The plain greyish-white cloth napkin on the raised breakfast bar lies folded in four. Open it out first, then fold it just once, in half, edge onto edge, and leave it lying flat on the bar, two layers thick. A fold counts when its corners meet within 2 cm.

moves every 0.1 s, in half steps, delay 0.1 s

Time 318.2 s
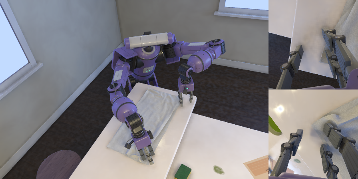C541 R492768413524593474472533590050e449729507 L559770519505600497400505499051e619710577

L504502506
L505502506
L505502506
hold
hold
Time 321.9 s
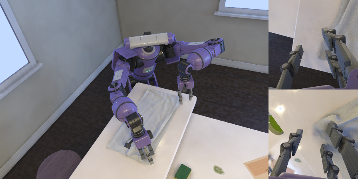C541 R492766413525593474472533590051e449728507 L558764517505600497400505499051e617707576

R481468509502500502500
R467466513506500502500
R457470517508500503500
R456482519508498503500
R471492514
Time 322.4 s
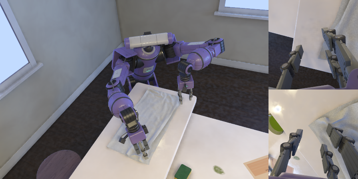C541 R484758417523595477472529591051e447724508 L558764517505600497400505499051e617707576

R490498505502500500500
hold
hold
R517500507
R535500517502500500500
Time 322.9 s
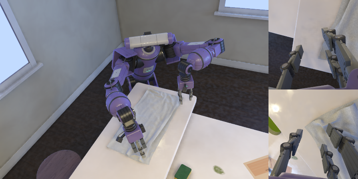C541 R482758418523595479471527592051e445723508 L558764517505600497400505499051e617707576

R548502524
R556504527
R562508531502500500500
R568510534
R568516534504500500500
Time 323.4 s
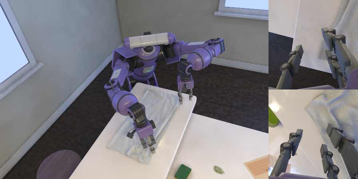C541 R497759425522595480471526592051e444725508 L558764517506600497400505499051e617707576

R562518531
R552520526502498500500
R541518519
R529512514502500500500
R517508509
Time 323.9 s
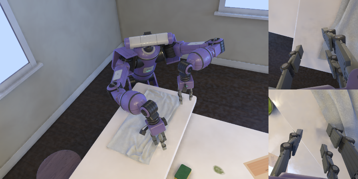C541 R512764432522596482471524593051e449728507 L558764517506600497400505499051e617707576

R510504505
hold
hold
hold
R489496487498500500500 L500500498
R480492474496500498500 L502502498
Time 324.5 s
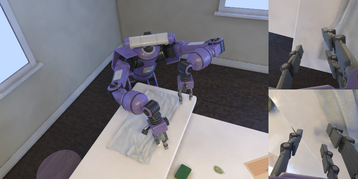C541 R513764433522596482471524593051e449728507 L558764517506600497400505499051e617707576

R475492464494500498500 L502502496
R473492460494500500500 L502502496
R470492453494500500500 L502504498
R466494449492500497500 L504506498
R466498451492502497500 L502506498
